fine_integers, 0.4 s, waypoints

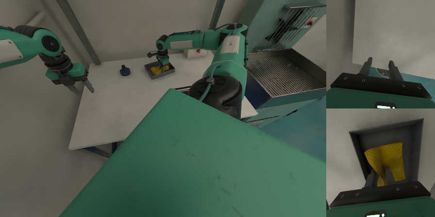R 498 -647 26, 8 -4 -100, 88 -48 9, 27. L 564 -135 216, 0 0 -100, -67 -74 0, 50. Camera 94 -61 585, 30 -44 -85, -83 -56 0
49756,-64696,2550,26340,15658,647,2742,56359,-13455,21619,-29312,11252,-17,4961

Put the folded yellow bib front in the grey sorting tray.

49809,-64740,4015,26359,15661,775,3242,56349,-13443,21631,-29312,11250,-18,4961
